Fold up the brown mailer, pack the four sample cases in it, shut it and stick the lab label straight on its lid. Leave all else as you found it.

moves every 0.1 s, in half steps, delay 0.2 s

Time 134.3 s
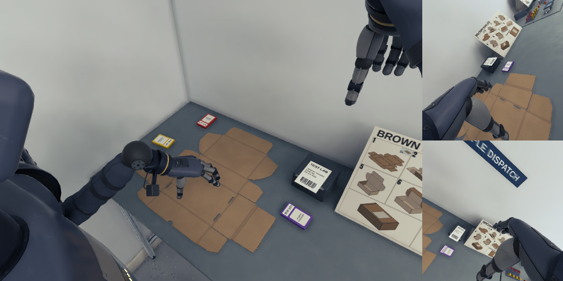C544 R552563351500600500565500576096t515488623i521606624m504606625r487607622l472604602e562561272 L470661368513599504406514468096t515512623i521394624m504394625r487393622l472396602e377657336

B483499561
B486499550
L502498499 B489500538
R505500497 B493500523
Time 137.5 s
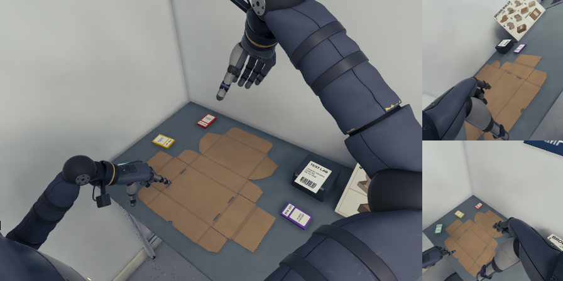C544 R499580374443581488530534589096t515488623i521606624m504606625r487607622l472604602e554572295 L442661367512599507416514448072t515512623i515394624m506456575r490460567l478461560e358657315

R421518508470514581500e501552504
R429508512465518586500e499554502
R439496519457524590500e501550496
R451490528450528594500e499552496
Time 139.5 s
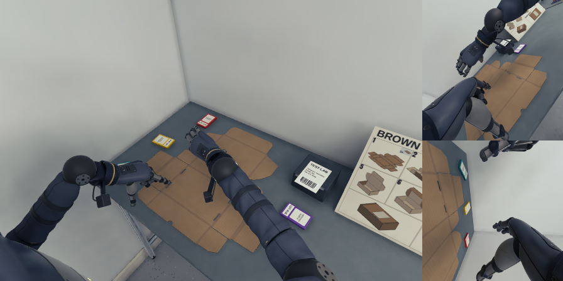C544 R484662407520567571417472549096t515488623i521606624m504606625r487607622l472604602e532634291 L442661367512599507416514448072t515512623i515394624m506456575r490460567l478461560e358657315

R528544487450546534500
R528536487454544531500
R523530485462540527500
R517526484467536522500
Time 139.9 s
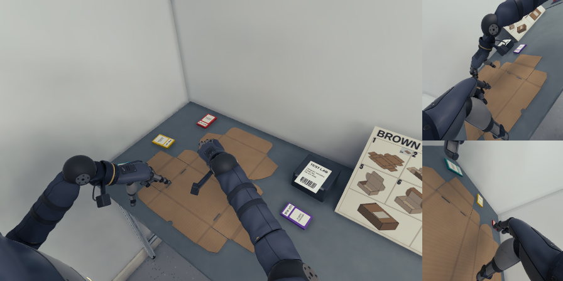C544 R489674402515593534446479582096t515488623i521606624m504606625r487607622l472604602e526637293 L442661367512599507416514448072t515512623i515394624m506456575r490460567l478461560e358657315

R515522483470532519500
R510518484473528518500e480508507
R506514485478522513500
R503510488485518510500
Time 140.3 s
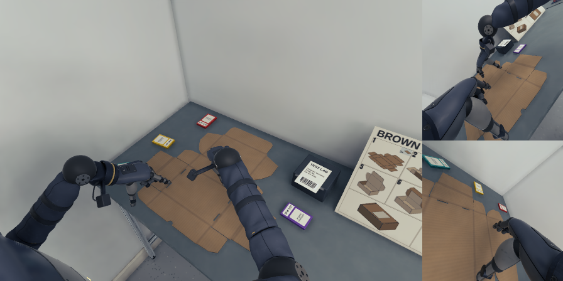C544 R492680398505599509470493595096t515488623i521606624m504606625r487607622l472604602e522638295 L442661367512599507416514448072t515512623i515394624m506456575r490460567l478461560e358657315

R504504493490512506500
R503504495495506503500
hold
R500500500
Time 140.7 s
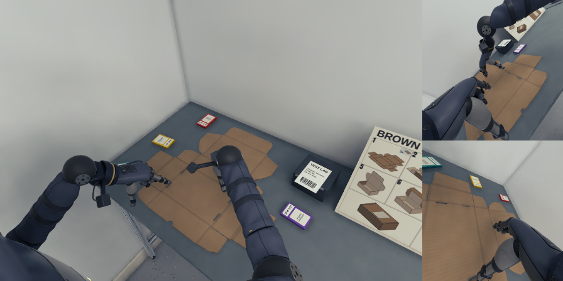C544 R492681395500600500480500598096t515488623i521606624m504606625r487607622l472604602e521639295 L442661367512599507416514448072t515512623i515394624m506456575r490460567l478461560e358657315

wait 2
L500544500t500495501i500505501
L500586500t500488502i500511502
L500606500t500488501i500512501
L500598500t500489498i500513494
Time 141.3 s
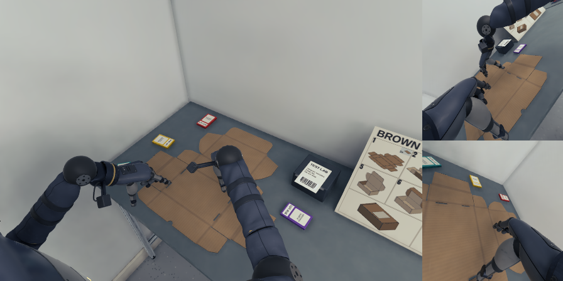C544 R492681395500600500480500598096t515488623i521606624m504606625r487607622l472604602e521639295 L442667367511599507416513448067t515509624i515398625m506456575r490460567l478461560e356657310

L498564499t500490493i500511490
Lt500489486i501512483
L500502500t501489485i501511488
Lt501489489i501510493
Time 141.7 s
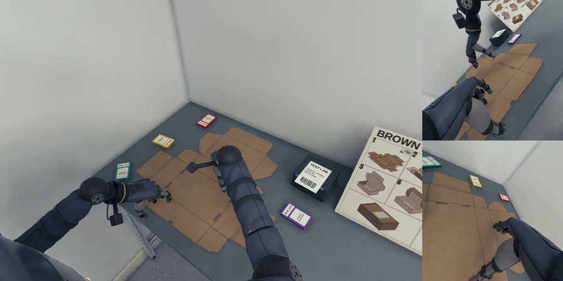C544 R492681395500600500480500598096t515488623i521606624m504606625r487607622l472604602e521639295 L442683367512599507416513448041t515493620i516416617m506456575r490460567l478461560e353656305

Lt501488495i501510499
Li501505500
Lt500497499i500504500
hold
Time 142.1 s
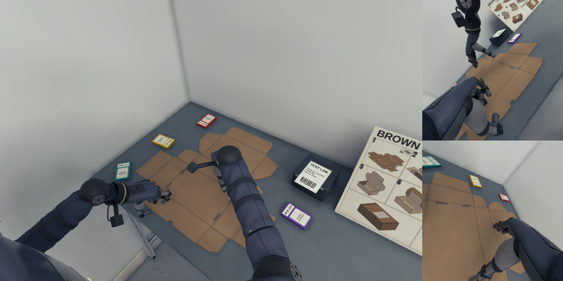C544 R492681395500600500480500598096t515488623i521606624m504606625r487607622l472604602e521639295 L442683367512599507416514448020t517478607i517430608m506456575r490460567l478461560e353657305

hold
Lt500498500i500501500
hold
R500506500 L500502500t500499500l500500499
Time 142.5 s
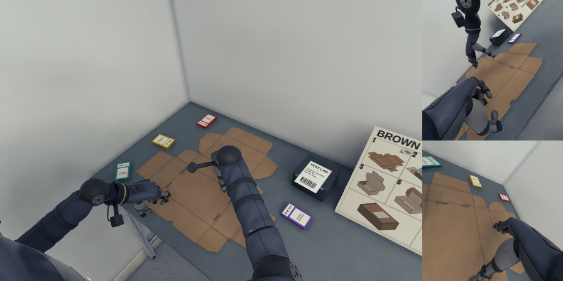C544 R492681395500600500480500598096t515488623i521606624m504606625r487607622l472604602e521639295 L442683367512599507416514448017t517476606i517432608m506456574r490460567l478461560e354657305

R498536499 L498516501t501498499i501504498m500500499r500500499
R494568500 L498530501t501499500i500501500m500501500
R494578500 L498538501i500499500
R496568501500500500500 L498538501501500498500
